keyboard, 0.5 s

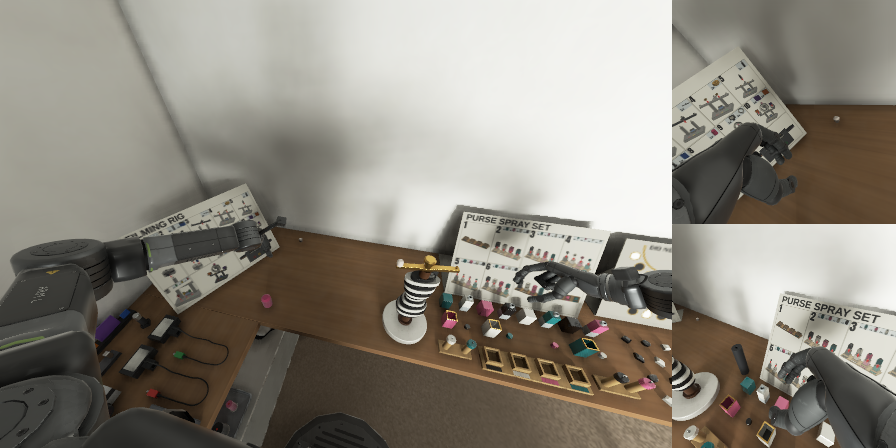R 513 532 335, -57 82 1, 3 0 100, 41, tips 14 19 124, 24 75 125, 6 74 125, -10 41 66, -22 40 59. L -242 604 535, 17 98 9, 49 0 -87, 23, tips 15 -28 124, 23 -66 125, 6 -66 125, -10 -40 66, -21 -39 59. Base. Head 15 41. Camera 1495, 0 66 75, 100 0 0

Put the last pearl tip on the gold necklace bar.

R> d1 L> d1 x1 B 62 -7 -12.2
